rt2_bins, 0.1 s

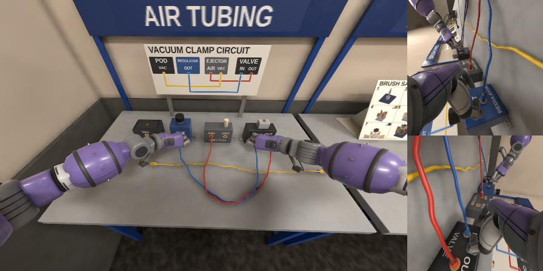R 578 -234 73, 86 -1 -51, 1 100 0, 18, tips 17 24 106, 17 70 108, 7 43 74, -10 40 66. L 577 133 72, 85 -1 -52, 2 100 1, 18, tips 17 -24 106, 17 -70 108, 6 -43 74, -10 -40 66. Base. Head 2 45. Camera 130 3 542, 70 2 -71, 3 -100 0

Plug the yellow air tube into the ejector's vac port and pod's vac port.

0 121 122 132 130 129 120 209 128 128 128 128 128 128 128 128 128 128 128 128 121 131 132 127 129 136 209 128 128 128 128 128 128 128 128 128 128 128 128 128 128 128 128 128
